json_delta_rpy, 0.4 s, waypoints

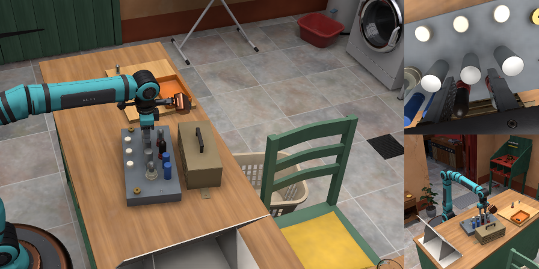R 643 -127 135, 0 0 -100, 45 89 0, 44. Base. Camera -6 -1228 1312, 47 57 -67, 80 -60 5

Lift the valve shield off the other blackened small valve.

{"arm": {"position": {"x": 1.2, "y": -1.6, "z": -38.0}, "rotation": {"roll": -0.1, "pitch": 0.0, "yaw": 0.0}}, "base": {"forward": 0.1, "left": 0.1, "turn_left": 0.0}}
